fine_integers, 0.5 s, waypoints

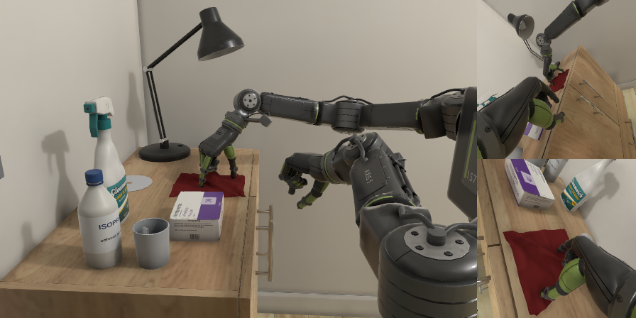R 611 -326 13, 4 -3 -100, 75 66 2, 62, tips 17 -7 123, 15 95 126, 7 43 75, -10 40 66, -21 39 59. L 416 -91 71, 34 -29 -89, -42 80 -42, 12, tips 15 -28 124, 15 -66 125, 6 -43 74, -10 -41 66, -21 -39 60. Camera 484 678 405, 6 -95 -32, -100 -7 0
61094,-32609,1345,12707,28164,-105,6152,1661,-725,12295,1538,9512,12620,650,4342,7459,-961,4009,6588,-2103,3906,5947,41561,-9084,7086,-7271,27313,-5467,1180,1503,-2766,12431,1491,-6571,12530,644,-4321,7401,-980,-4056,6584,-2125,-3923,5958

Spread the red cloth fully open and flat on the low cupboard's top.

61014,-32725,993,12735,28219,-273,6528,1495,-1281,12265,1590,9238,12680,651,4344,7471,-964,4014,6533,-2079,3898,5952,41571,-9099,7076,-7274,27321,-5460,1199,1511,-2777,12432,1476,-6567,12529,629,-4329,7396,-993,-4056,6529,-2069,-3943,5959
